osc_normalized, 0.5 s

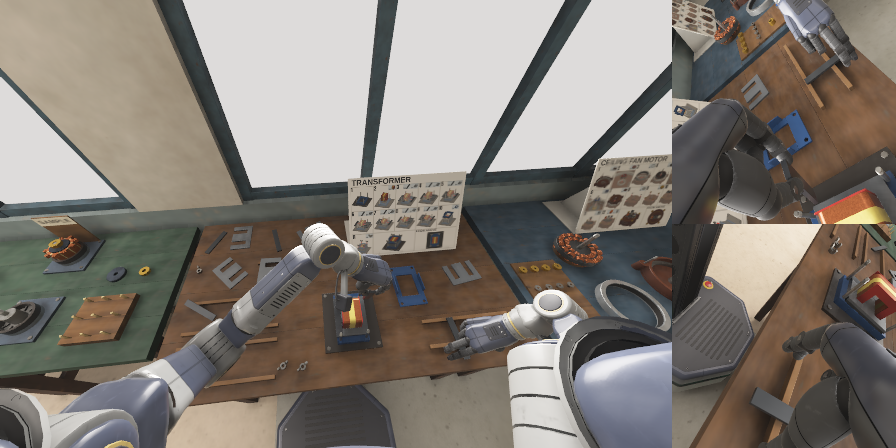R 207 -388 853, -2 0 -100, -2 100 0, 96, tips 15 -12 123, 24 105 124, 7 106 126, -10 40 66, -21 39 59. L 344 -129 984, 0 -2 -100, 0 100 -2, 6, tips 15 -32 124, 16 -61 125, 7 -45 62, -10 -43 56, -22 -42 51. Base. Camera 110 -11 1541, 65 -7 -76, -10 -99 0

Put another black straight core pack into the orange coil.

[0.000, 0.000, 0.000, 0.000, 0.000, 0.000, -1.00, 0.000, 0.000, 0.000, 0.000, 0.000, 0.000, 0.000, 0.000, 0.000, 0.000, 0.000, 0.000, 0.000, 0.000, 0.000, 0.005, 0.008, -0.139, 0.000, 0.000, 0.000, 1.00, 0.000, 0.000, 0.000, 0.000, 0.000, 0.000, 0.000, 0.000, 0.000, 0.000, 0.000, 0.000, 0.000, 0.000, 0.000, 0.000, 0.000, 0.000]
